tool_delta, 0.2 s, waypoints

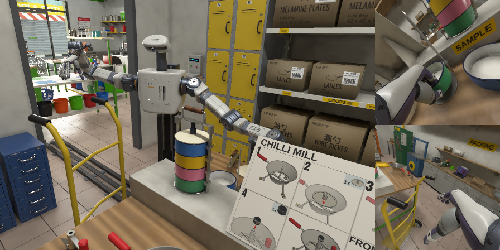R -614 217 1325, 31 91 -28, -27 -20 -94, 96, tips 15 -12 123, 21 106 124, 4 106 125, -13 107 122, -28 104 102. L 300 571 849, -16 96 -22, 53 27 80, 0, tips 16 -38 124, 21 -52 126, 4 -50 123, -12 -51 122, -28 -59 110. Base. Camera 638, 1 34 94, 100 -2 0

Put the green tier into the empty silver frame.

R500500500i500500500m500500500r500500500 L500505519500500500500t499481492i499515493m500502499r500502498l500501500 B500500500
